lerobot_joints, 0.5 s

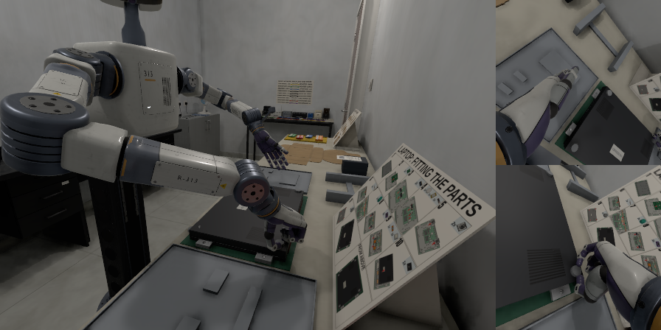R joints 67 47 -89 83 89 -35 -20, 608 -191 19, 2 2 -100, 63 77 3, 5, tips 9 33 107, 22 62 109, 7 45 70, -10 41 63, -22 40 56. L joints 6 77 -29 127 52 -43 129, 466 256 110, 30 -81 -50, -54 -58 61, 30, tips 56 -104 74, 27 -143 97, 4 -154 102, -18 -145 97, -40 -123 85. Torso joints 720. Base. Camera 688 -690 380, -31 90 -30, 94 33 3
{"right_j1.pos": 67.4, "right_j2.pos": 46.6, "right_j3.pos": -89.3, "right_j4.pos": 83.0, "right_j5.pos": 89.0, "right_j6.pos": -35.5, "right_j7.pos": -20.4, "right_grip.pos": 6, "right_thumb_x.pos": 9.4, "right_thumb_y.pos": 32.8, "right_thumb_z.pos": 107.4, "right_index_x.pos": 22.5, "right_index_y.pos": 61.6, "right_index_z.pos": 108.5, "right_middle_x.pos": 6.5, "right_middle_y.pos": 44.7, "right_middle_z.pos": 69.8, "right_ring_x.pos": -9.8, "right_ring_y.pos": 40.9, "right_ring_z.pos": 62.6, "right_little_x.pos": -21.7, "right_little_y.pos": 40.0, "right_little_z.pos": 56.3, "left_j1.pos": 6.1, "left_j2.pos": 77.4, "left_j3.pos": -28.7, "left_j4.pos": 126.8, "left_j5.pos": 52.5, "left_j6.pos": -42.5, "left_j7.pos": 128.7, "left_grip.pos": 31, "left_thumb_x.pos": 55.9, "left_thumb_y.pos": -104.0, "left_thumb_z.pos": 74.1, "left_index_x.pos": 26.8, "left_index_y.pos": -143.4, "left_index_z.pos": 97.1, "left_middle_x.pos": 4.3, "left_middle_y.pos": -153.7, "left_middle_z.pos": 101.7, "left_ring_x.pos": -17.7, "left_ring_y.pos": -145.0, "left_ring_z.pos": 97.4, "left_little_x.pos": -39.7, "left_little_y.pos": -122.9, "left_little_z.pos": 85.3, "t1.pos": 719.9, "forward.pos": 0.0, "left.pos": 0.0, "turn_left.pos": 0.0}

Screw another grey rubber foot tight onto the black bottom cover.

{"right_j1.pos": 67.4, "right_j2.pos": 46.4, "right_j3.pos": -89.5, "right_j4.pos": 83.3, "right_j5.pos": 88.6, "right_j6.pos": -35.4, "right_j7.pos": -19.7, "right_grip.pos": 13, "right_thumb_x.pos": 19.8, "right_thumb_y.pos": 27.3, "right_thumb_z.pos": 106.3, "right_index_x.pos": 17.4, "right_index_y.pos": 66.4, "right_index_z.pos": 108.0, "right_middle_x.pos": 6.5, "right_middle_y.pos": 44.7, "right_middle_z.pos": 69.9, "right_ring_x.pos": -9.8, "right_ring_y.pos": 40.9, "right_ring_z.pos": 61.8, "right_little_x.pos": -21.4, "right_little_y.pos": 40.0, "right_little_z.pos": 55.7, "left_j1.pos": 6.0, "left_j2.pos": 77.5, "left_j3.pos": -28.7, "left_j4.pos": 126.7, "left_j5.pos": 52.6, "left_j6.pos": -42.4, "left_j7.pos": 128.6, "left_grip.pos": 31, "left_thumb_x.pos": 56.7, "left_thumb_y.pos": -104.0, "left_thumb_z.pos": 73.8, "left_index_x.pos": 26.9, "left_index_y.pos": -143.4, "left_index_z.pos": 97.2, "left_middle_x.pos": 4.3, "left_middle_y.pos": -152.8, "left_middle_z.pos": 102.6, "left_ring_x.pos": -17.6, "left_ring_y.pos": -144.7, "left_ring_z.pos": 97.7, "left_little_x.pos": -39.7, "left_little_y.pos": -122.5, "left_little_z.pos": 85.3, "t1.pos": 719.8, "forward.pos": 0.0, "left.pos": 0.0, "turn_left.pos": 0.0}
